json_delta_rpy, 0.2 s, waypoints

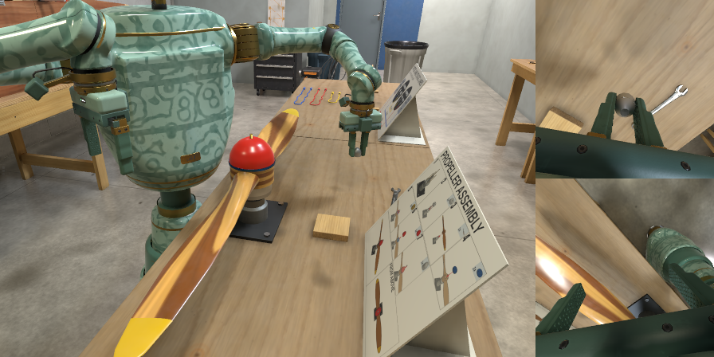R 391 -260 1168, 0 0 -100, -98 -18 0, 110. L 364 439 1003, 1 1 -100, 42 91 1, 23. Base. Camera 1057 -399 1433, -72 53 -44, 59 81 0

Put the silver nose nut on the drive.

{"right": {"position": {"x": 0.2, "y": -0.2, "z": -0.1}}, "left": {"position": {"x": -10.4, "y": -58.3, "z": 29.2}, "rotation": {"roll": -0.5, "pitch": 0.5, "yaw": -9.9}, "grip": 0.12}}
